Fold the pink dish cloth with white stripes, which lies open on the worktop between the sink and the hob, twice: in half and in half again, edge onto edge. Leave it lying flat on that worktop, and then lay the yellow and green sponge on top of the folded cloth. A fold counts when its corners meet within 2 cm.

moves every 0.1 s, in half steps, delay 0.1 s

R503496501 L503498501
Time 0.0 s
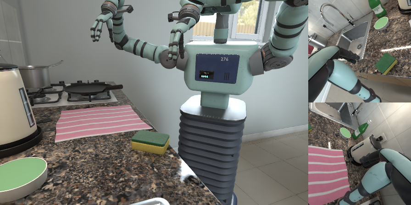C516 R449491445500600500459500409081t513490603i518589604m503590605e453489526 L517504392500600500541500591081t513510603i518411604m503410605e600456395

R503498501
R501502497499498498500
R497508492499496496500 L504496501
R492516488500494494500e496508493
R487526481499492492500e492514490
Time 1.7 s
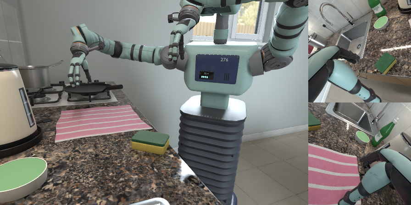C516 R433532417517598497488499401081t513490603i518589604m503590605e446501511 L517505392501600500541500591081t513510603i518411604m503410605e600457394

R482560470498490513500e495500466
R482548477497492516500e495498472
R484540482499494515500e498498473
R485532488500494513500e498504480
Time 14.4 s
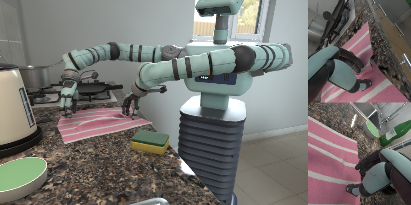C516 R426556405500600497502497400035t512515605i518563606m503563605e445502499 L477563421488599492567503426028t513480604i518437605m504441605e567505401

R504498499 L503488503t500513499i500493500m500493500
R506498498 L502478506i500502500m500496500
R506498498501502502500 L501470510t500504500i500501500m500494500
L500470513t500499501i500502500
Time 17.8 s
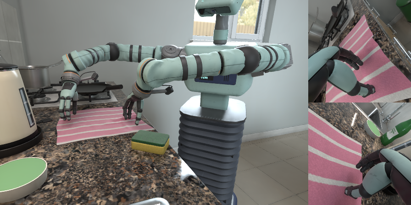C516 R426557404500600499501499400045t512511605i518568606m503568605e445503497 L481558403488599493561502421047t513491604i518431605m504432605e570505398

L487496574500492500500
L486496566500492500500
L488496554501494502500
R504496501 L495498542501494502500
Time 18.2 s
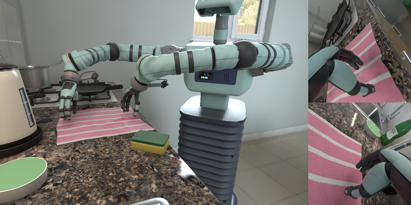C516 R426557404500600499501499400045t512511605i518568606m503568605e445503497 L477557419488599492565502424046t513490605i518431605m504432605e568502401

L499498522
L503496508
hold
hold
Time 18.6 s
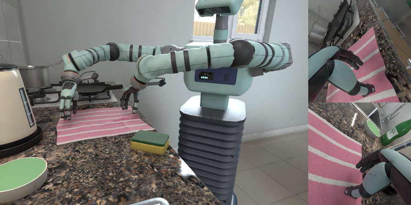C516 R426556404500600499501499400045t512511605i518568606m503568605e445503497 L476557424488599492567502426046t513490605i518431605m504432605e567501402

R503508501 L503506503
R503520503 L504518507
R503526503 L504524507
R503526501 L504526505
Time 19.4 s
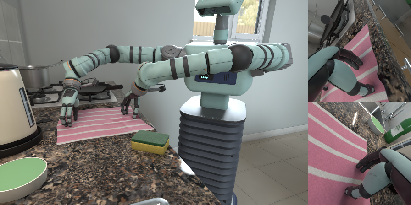C516 R427563404500600499501499400045t511511604i518568606m503568605e445506497 L476563425488599492567502426046t511490604i518431605m504432605e566505403

Rt502499500i500501499 L502506499502500499500t503500500
Rt502499500
Rt502503500i500498500m500497500 Lt503497500i500503500m500503500
Rt501506500i500497500m500499500 Lt502496500m500502499
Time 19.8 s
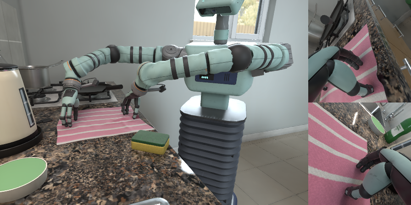C516 R427563404500600499501499400046t512510604i518569605m503568605e445506496 L476563425488599492567502426046t511490604i518431605m504432605e566505403

Rt501511500i500493500m500497500 Lt502491500i500506500m500503500
Rt502516498i500491499m500496499 Lt503485498i500510499m500504499
Rt502515498i500492499m500495499 Lt503485498
Rt501513498i500493499m500495499 Lt503487498i500508499m500505499
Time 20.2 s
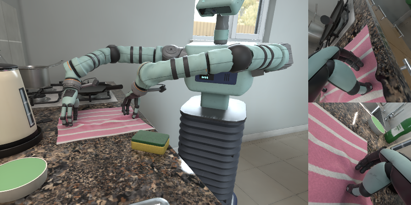C516 R427563404500600499501499400031t513519604i518561605m503564605e445506496 L476563425488599492567502426033t511482604i517437605m504436605e566505403

Rt500509498i500494499m500495499 Lt502491499i500507500m500505500
Rt500507499m500496500 Li500507500m500505500
Rt499506499i500495499m500496500 Lt500495499i500507499m500505499
Rm500497501 Lt500496499i500508499m500505499
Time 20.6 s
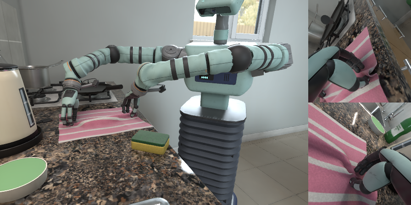C516 R426564404500600498501498400015t514529602i518555604m503558604e445506496 L476563425488599493567503426016t514471602i517443604m504442604e566505403

Rt499504499i500496500m500497500 Lt500496499
Rt499504499m500497500 Lm500503500
Rt500504499i500497500 Lt500497499i500504499m500502500
R503500501i500497500m500498501 L504502499t500497499i500504499m500502500
Rt500503500m500498501 L504500499t500497500m500502500
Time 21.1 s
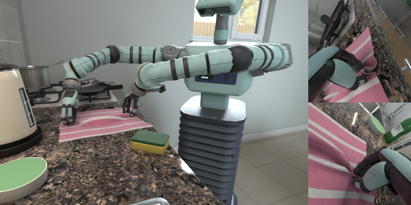C516 R426564404500600498501498400006t514533601i518551603m503554603e445506496 L476564425488599493567503426007t514467601i517449603m504446604e566505403

R501498502t500503500i500497500
R501496502t500504499m500498500 L504496499t500497500i500503500m500502500
Rt500504499i500497499m500497500 Lm500502500
R503494501t500504499i499496499 L503494501t500499500
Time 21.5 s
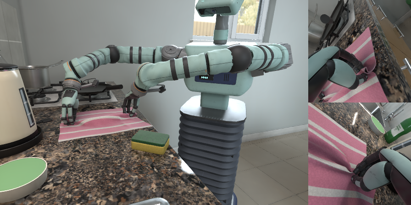C516 R426563404500600499501499400002t514535601i518548604m503552604e445506496 L476564425488599492567503426003t513465601i517451603m504448604e566505403

R503492503 Lt500502501i501500501m500500501
Rt500504499m500498500 L505494503t500503502i501499501
Rt500505499i500495499 L504494501m500500501
Lm500501500
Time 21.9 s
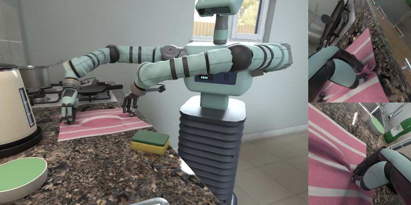C516 R426563404500600499501499400000t514536602i517548604m503549604e445505497 L476563425488599492567502426003t513466602i517452604m504449604e566505402

Rt500506498m500498499 Lt500499500i500501500m500502500
Ri500494498
R503494501m500497499 Li500502500
R503490501 L505492503t500498500m500501500
R504484501 L505484503m500501500
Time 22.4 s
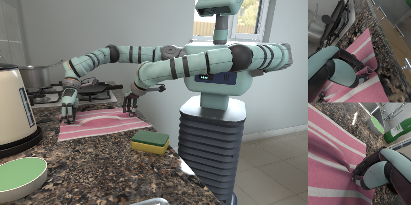C516 R426563404500600499501499400000t514536602i518548604m503547604e445505497 L476563425488599492567502426003t513467603i518452604m504451605e566505403

R504472501500498500500 L504470501501502502500i500501500
R503456501t501507498 L503456501502504506500i500502500m500502500
R501436504497496499500 L503438503503506509500t500498499
R500422506496494499500 L504424505504510511500
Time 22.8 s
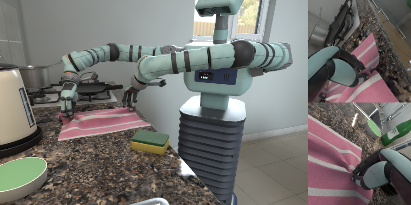C516 R426555404500600498502498400000t514536602i518548604m503547604e445503497 L476556425485599493566505425001t513466603i518453605m504452605e567501401

R497414511496492501500i499493498 L501414510506510511500
R496410514496492501500 L498410513506510511500t500496499i499503499m500502499
R495414516497492499500m500498499 L495416516504510511500t500497499
R492422515497494499500t501508497i500492497 L495424516506510511500t500496499
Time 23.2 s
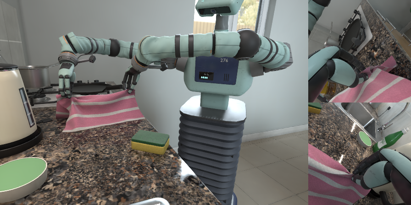C516 R425537406500600495508495400000t513536603i517548605m503547604e445498500 L475537427476597498559513420000t513466603i518454605m504453604e569494400

R494438513496494499500m500497500 L497440511506510511500t500497499m500501500
R497454509497494499500 L501456508504510511500i500502499
R500472506498496501500 L501474504503506508500
L503490501
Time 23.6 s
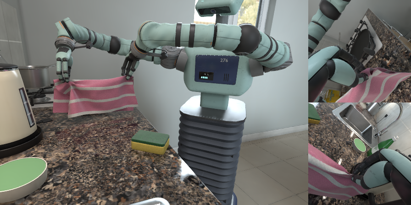C516 R423525408501600493513493401000t514536603i518547605m503546605e446494501 L473525430469595503552519417000t513466603i517454605m504454605e569491401

hold
hold
hold
hold
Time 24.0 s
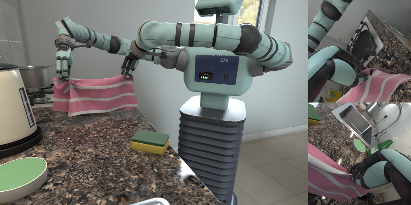C516 R423525409501600493513493401000t514536603i518547605m503546605e446494501 L473525430469595503551520417000t513466603i517453604m504454605e569491401

hold
hold
hold
hold
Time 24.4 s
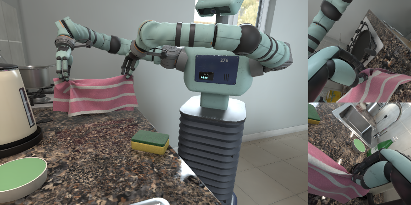C516 R423525409501600493513493401000t514536603i518547605m503546605e446494501 L473525430469595503551520417000t513466603i517453604m504454605e569491401

hold
hold
hold
hold
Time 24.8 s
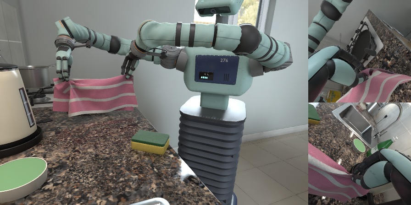C516 R423525409501600493513493401000t514536603i518547605m503546605e446494501 L473525430469595503551520417000t513466603i517453604m504454605e569491401

hold
hold
hold
hold
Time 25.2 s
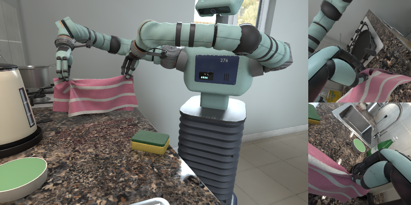C516 R423525409501600493513493401000t514536603i518547605m503546605e446494501 L473525430469595503551520417000t513466603i517454604m504454605e569491401

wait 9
R504496501498494513500
R506496500494488525500
R507496502493488530500 L505496503
R505496503493488530500
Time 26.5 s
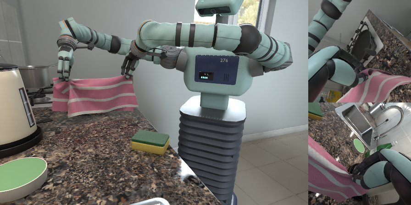C516 R423525408489599490519492402000t514536603i518547605m503546605e446494503 L473525430469595503551520417000t513466603i517454604m504454605e569491401

R505496503493488530500
R505498503493488530500
R505498503493488530500
R507498502494488527500
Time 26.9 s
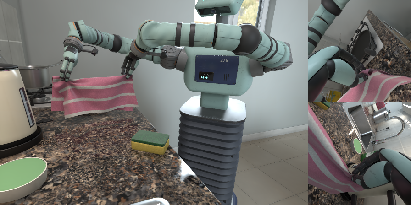C516 R423525408468593482530492405000t514536603i518547605m503546605e447492507 L473525430469595503551520417000t513466603i517454604m504454605e569491401

R504496501497492518500
hold
R503496501
hold
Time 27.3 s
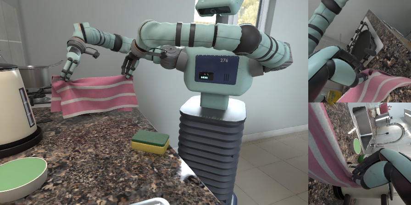C516 R423525408459589479535494407000t514536603i518547605m503546605e448491509 L473525430469595503551520417000t513466603i517454604m504454605e569491401

hold
hold
hold
hold
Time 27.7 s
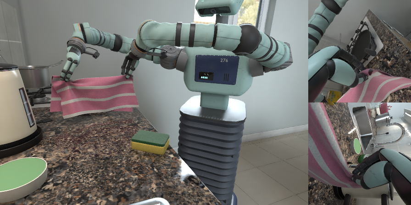C516 R423525408459589479535494407000t514536603i518547605m503546605e448491509 L473525430469595503551520417000t513466603i517454604m504454605e569491401

hold
hold
hold
hold
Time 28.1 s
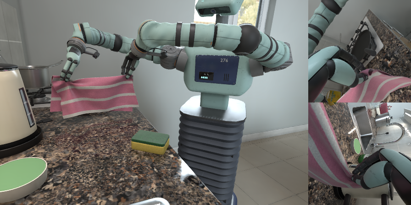C516 R423525408459589479535494407000t514536603i518547605m503546605e448491509 L473525430469595503551520417000t513466603i517454604m504454605e569491401

hold
R510496486e497502484 L511496488
R516496472 L518496471
R525496454 L525496454
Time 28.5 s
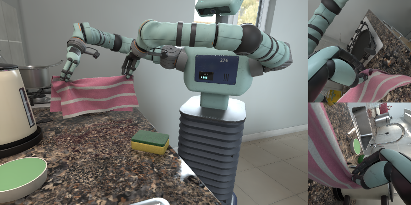C516 R423525407459589479535494407000t514536603i518547605m503546605e447491508 L473525429469595503551520417000t513466603i517454604m504454605e570491400

R530496439 L531496441
R534494430 L536496431
R537494427 L538496424
R538496424 L538496424
